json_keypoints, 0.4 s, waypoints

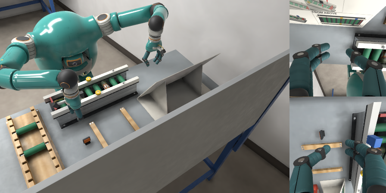R 558 -164 162, -8 0 -100, -100 0 8, 33, tips 0 -25 145, 12 24 147, -12 24 147. L 469 311 193, -1 0 -100, 0 -100 0, 36, tips 0 27 146, 12 -26 147, -12 -26 147. Base. Camera 1207 -290 984, -52 40 -75, 56 82 5
{"right": {"points": [566.8, -163.6, 281.9, 584.0, -164.3, 160.2, 531.4, -164.1, 164.2], "thumb": [0.0, -25.4, 145.3], "index": [11.5, 24.5, 146.6], "middle": [-11.5, 24.4, 146.6]}, "left": {"points": [470.6, 311.0, 312.9, 469.4, 282.5, 193.0, 469.4, 338.5, 192.8], "thumb": [0.0, 27.3, 145.7], "index": [11.5, -25.9, 146.6], "middle": [-11.5, -25.9, 146.6]}, "base": [0.0, 0.0, 0.000]}

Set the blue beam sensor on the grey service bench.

{"right": {"points": [456.8, -162.4, 295.4, 477.6, -162.3, 174.3, 424.9, -162.2, 176.7], "thumb": [0.0, -25.5, 145.2], "index": [11.5, 24.7, 146.6], "middle": [-11.5, 24.8, 146.6]}, "left": {"points": [470.7, 310.7, 312.3, 469.5, 282.3, 192.4, 469.4, 338.5, 192.3], "index": [11.5, -26.1, 146.8], "middle": [-11.5, -26.1, 146.8]}, "base": [0.0, 0.1, 0.000]}
